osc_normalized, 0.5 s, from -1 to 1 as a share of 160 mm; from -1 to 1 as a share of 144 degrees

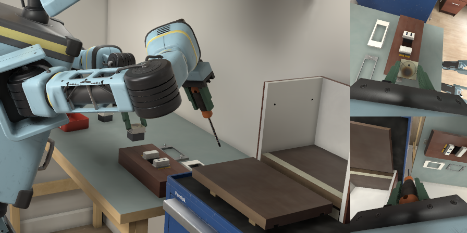R 471 -217 294, 45 9 -89, -50 85 -17, 33. L 385 108 135, 11 -57 -82, -98 -18 0, 44. Base. Camera -88 -1564 728, 32 90 -31, 95 -32 5

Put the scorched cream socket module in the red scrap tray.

[0.000, 0.000, 0.000, 0.000, 0.000, 0.000, 1.00, -0.208, 0.754, -0.044, 0.000, 0.000, 0.000, 0.39, 0.000, 0.000, 0.000]
